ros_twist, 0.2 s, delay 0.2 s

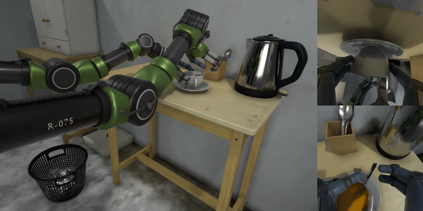R 919 -137 840, 65 -27 -71, -24 -96 15, 33, tips 0 -26 130, 12 24 131, -12 24 131. L 876 -74 800, 13 -84 -53, 99 15 0, 80, tips 0 49 145, 12 -46 147, -12 -49 147. Camera 181 -494 1030, 69 59 -42, 65 -76 2

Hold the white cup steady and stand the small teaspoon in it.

right_twist: {linear: {x: -0.085, y: -0.002, z: 0.108}, angular: {x: 0.00, y: 0.00, z: 0.00}}
right_gripper: {position: 0.034}
right_thumb: {thumb_x: 0.000, thumb_y: 0.000, thumb_z: 0.000}
right_index: {index_x: 0.000, index_y: 0.000, index_z: 0.000}
right_middle: {middle_x: 0.000, middle_y: 0.000, middle_z: 0.000}
left_twist: {linear: {x: -0.002, y: 0.011, z: 0.003}, angular: {x: 0.00, y: 0.00, z: 0.00}}
left_gripper: {position: 0.088}
left_thumb: {thumb_x: 0.000, thumb_y: 0.019, thumb_z: 0.000}
left_index: {index_x: 0.000, index_y: -0.019, index_z: 0.000}
left_middle: {middle_x: 0.000, middle_y: -0.018, middle_z: 0.000}
